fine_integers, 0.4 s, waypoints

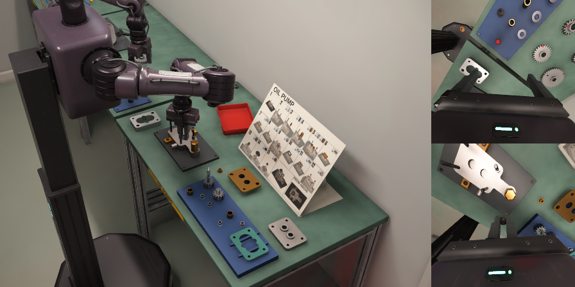R 346 -93 116, -1 0 -100, 66 -75 0, 12. L 371 354 172, 0 0 -100, 81 58 0, 110. Base. Camera -247 -1406 1256, 37 68 -63, 87 -49 0
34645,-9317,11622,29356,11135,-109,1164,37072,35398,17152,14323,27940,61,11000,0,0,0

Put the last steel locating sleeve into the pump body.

36875,6812,10329,28674,12904,-6,0,37054,35428,17121,14324,27937,60,11000,-17,-2,-2
